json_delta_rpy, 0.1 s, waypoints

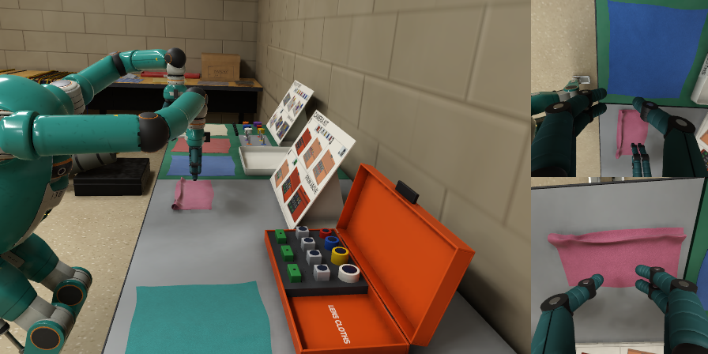R 515 90 78, -1 -1 -100, -1 100 -1, 44, tips 0 -31 146, 12 30 147, -12 30 147. L 443 339 175, 0 0 -100, 100 2 0, 36, tips 0 27 145, 12 -26 146, -12 -26 146. Base. Camera 560 -1168 518, 14 93 -34, 99 -13 5

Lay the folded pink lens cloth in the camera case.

{"right": {"position": {"x": -5.0, "y": 0.6, "z": -20.0}, "rotation": {"roll": 0.0, "pitch": -0.1, "yaw": 0.6}, "thumb": {"thumb_x": 0.0, "thumb_y": -0.1, "thumb_z": 0.0}, "index": {"index_x": 0.0, "index_y": 0.1, "index_z": -0.1}, "middle": {"middle_x": 0.0, "middle_y": 0.1, "middle_z": -0.1}}, "left": {"position": {"x": 0.0, "y": 0.1, "z": 0.3}, "thumb": {"thumb_x": 0.0, "thumb_y": 0.1, "thumb_z": 0.0}, "index": {"index_x": 0.0, "index_y": 0.0, "index_z": -0.1}, "middle": {"middle_x": 0.0, "middle_y": -0.1, "middle_z": -0.1}}, "base": {"forward": -0.2, "left": 0.3, "turn_left": 0.0}}
